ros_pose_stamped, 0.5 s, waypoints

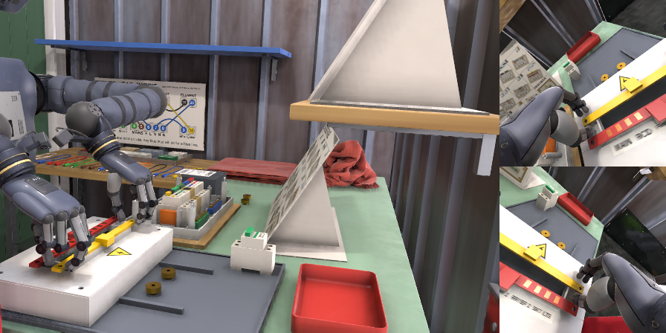R 441 -365 908, 4 -1 -100, 99 -13 4, 26, tips 15 26 125, 24 67 125, 7 67 125, -10 41 66, -21 39 60. L 470 -140 907, 4 0 -100, -99 13 -4, 25, tips 15 -27 124, 24 -67 125, 6 -67 126, -10 -41 65, -22 -39 59. Base. Camera 774 -968 1192, -8 98 -19, 99 9 5
right_pose: {position: {x: 0.4413, y: -0.3655, z: 0.9077}, orientation: {x: 0.751, y: 0.660, z: 0.013, w: 0.018}}
right_gripper: {position: 0.0264}
right_thumb: {thumb_x: 0.0150, thumb_y: 0.0258, thumb_z: 0.1245}
right_index: {index_x: 0.0242, index_y: 0.0672, index_z: 0.1253}
right_middle: {middle_x: 0.0066, middle_y: 0.0670, middle_z: 0.1252}
right_ring: {ring_x: -0.0097, ring_y: 0.0407, ring_z: 0.0663}
right_little: {little_x: -0.0212, little_y: 0.0392, little_z: 0.0595}
left_pose: {position: {x: 0.4696, y: -0.1403, z: 0.9070}, orientation: {x: -0.658, y: 0.753, z: -0.015, w: 0.014}}
left_gripper: {position: 0.0254}
left_thumb: {thumb_x: 0.0151, thumb_y: -0.0267, thumb_z: 0.1240}
left_index: {index_x: 0.0237, index_y: -0.0670, index_z: 0.1251}
left_middle: {middle_x: 0.0059, middle_y: -0.0672, middle_z: 0.1256}
left_ring: {ring_x: -0.0100, ring_y: -0.0408, ring_z: 0.0654}
left_little: {little_x: -0.0215, little_y: -0.0395, little_z: 0.0592}
base: {forward: 0.0000, left: 0.0000, turn_left: 0.000}

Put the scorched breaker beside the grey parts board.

right_pose: {position: {x: 0.4537, y: -0.2915, z: 0.9533}, orientation: {x: 0.751, y: 0.660, z: 0.014, w: 0.018}}
right_gripper: {position: 0.0323}
right_thumb: {thumb_x: 0.0150, thumb_y: 0.0228, thumb_z: 0.1243}
right_index: {index_x: 0.0242, index_y: 0.0704, index_z: 0.1253}
right_middle: {middle_x: 0.0066, middle_y: 0.0704, middle_z: 0.1252}
right_ring: {ring_x: -0.0098, ring_y: 0.0407, ring_z: 0.0664}
right_little: {little_x: -0.0210, little_y: 0.0392, little_z: 0.0595}
left_pose: {position: {x: 0.4745, y: -0.0656, z: 0.9518}, orientation: {x: -0.659, y: 0.752, z: -0.013, w: 0.010}}
left_gripper: {position: 0.0257}
left_thumb: {thumb_x: 0.0144, thumb_y: -0.0274, thumb_z: 0.1240}
left_index: {index_x: 0.0237, index_y: -0.0660, index_z: 0.1251}
left_middle: {middle_x: 0.0059, middle_y: -0.0664, middle_z: 0.1256}
left_ring: {ring_x: -0.0100, ring_y: -0.0398, ring_z: 0.0665}
left_little: {little_x: -0.0213, little_y: -0.0395, little_z: 0.0592}
